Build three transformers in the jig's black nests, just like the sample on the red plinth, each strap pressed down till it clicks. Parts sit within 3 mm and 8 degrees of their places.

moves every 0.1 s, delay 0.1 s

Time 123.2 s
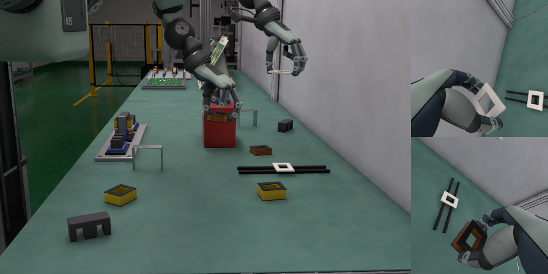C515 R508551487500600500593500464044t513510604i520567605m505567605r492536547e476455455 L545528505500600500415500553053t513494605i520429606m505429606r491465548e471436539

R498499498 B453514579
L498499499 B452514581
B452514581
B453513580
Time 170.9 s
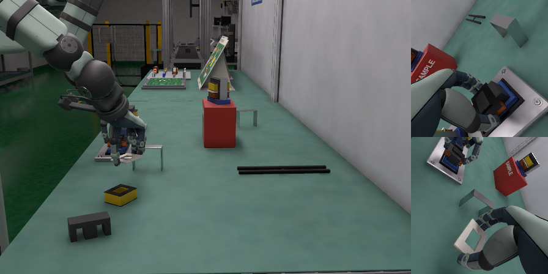C515 R459571463500600500546500589052t513508604i519573606m505573605r492536548e394478432 L442577519500600499400500495045t512490604i520433605m505432605r492464547e436470520

R486496515500507500500 Li500499500
R480494522500511499500 L498499500t500500499i500499500m500499500
R475493527500514499500 L498496500t500501500i500498500m500498500
R473493528500516500500 L499495501t500505500i500494500m500494500r500500501
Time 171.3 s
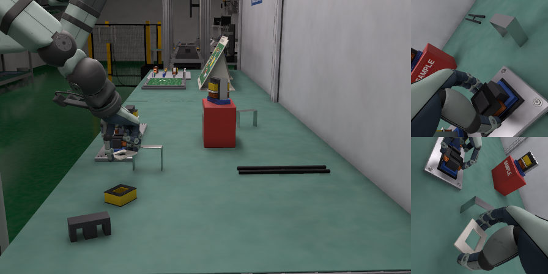C515 R454570468500600500554500584052t513508604i519573606m505573605r492536548e392474430 L442577519500600499400500495049t512492604i520431605m505431605r492464547e437471521

R473493529500518500500 L500493501t501508500i500492500m500492499r500501504
R476493530500519500500 L501485502m500493500r500502506
R481493532500519500500e503496505 L504475505m500497500r500502506
R485493534500519500500e509499512 L515469513500502500500t500501500m500499500r500501505
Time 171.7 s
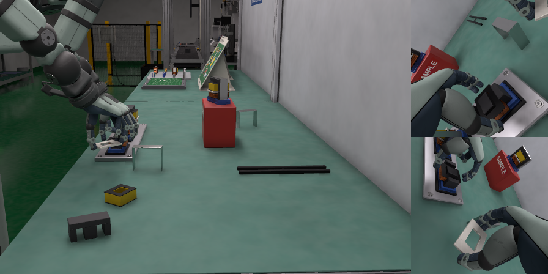C515 R443567480500600500573500568052t513508604i519573606m505573605r492536548e390468428 L442573519500600499400500495063t512498604i520423605m505423605r492465550e437467522

R489494536500519500500e515499520 L527468520500504500500
R495493538500519500500e520498529 L539466521500505500500
R499494540500519500500e523499537 L545464516500506500500
R502495540500519500500e523501542 L546463501500507500500
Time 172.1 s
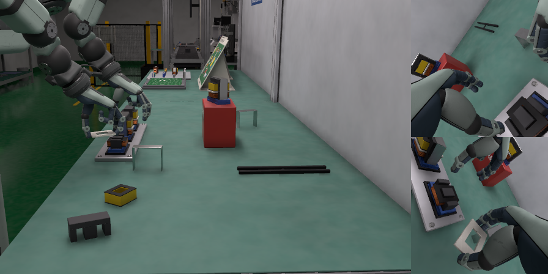C515 R439564494500600500589500545052t513508604i519573606m505573605r492536548e395467436 L453560525500600500400500499065t512500604i520422605m505422605r492466555e443452539

R504496540500518500500e523504549 L543462484500507500500
R505500538500518500500e520508551 L536467474500506500500
R505504536500517500500e516513550 L528473472500504500500
R504512527500513500500e512519541 L520481476500503500500
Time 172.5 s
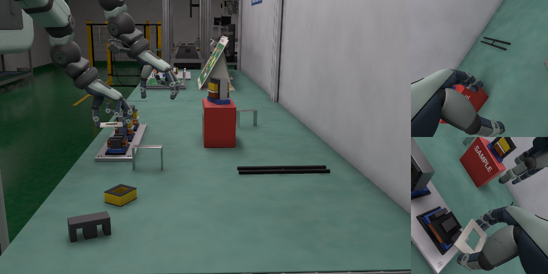C515 R441563511500600500598500521052t513508604i519573606m505573605r492536548e404469455 L471545522500600499400500508065t512500604i520422605m505422605r492466555e443440559

R503519518500510500500e508527526 L514486481
R501517508500506500500e504526509 L507492489
R499511501e502518499
R499505498
